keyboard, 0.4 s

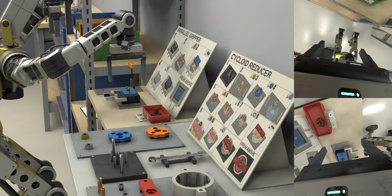R -77 448 1719, 1 100 0, -97 1 -25, 110. L -422 361 2205, 0 100 0, 38 0 -92, 110. Base. Camera 584, 0 29 96, 100 1 0

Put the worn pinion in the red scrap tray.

R> a32 r4 w17
